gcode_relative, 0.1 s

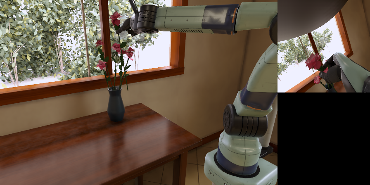R 303 -440 553, 39 -83 -40, -78 -53 34, 0, tips 15 38 124, 17 55 125, 7 45 63, -10 42 56, -22 41 51. Camera 659 325 550, -48 -82 -32, -86 51 -2

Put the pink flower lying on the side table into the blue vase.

G91 G1 X-16.3 Y4.8 Z2.9 A-2.4 B-3.1 C-0.4 S0.4
